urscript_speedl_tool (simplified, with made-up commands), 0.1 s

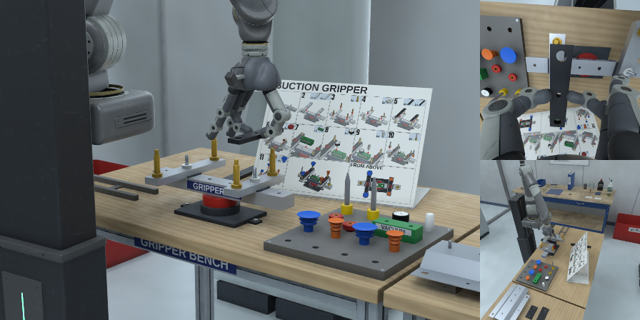R 33 362 1722, 1 100 0, -79 1 62, 25, tips 0 -26 157, 30 103 173, 0 22 159, -30 95 176. Base. Camera 555, 0 24 97, 100 1 0

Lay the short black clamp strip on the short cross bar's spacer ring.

speedl(in_tool([0.043, -0.025, 0.048, 0.00, 0.00, 0.00]), a=5)
rq_move(238)
set_thumb([0.000, 0.000, 0.000])
set_index([0.000, 0.000, 0.000])
set_middle([0.000, 0.000, 0.000])
set_ring([0.000, 0.000, 0.000])
set_base([0.000, 0.000, 0.00])
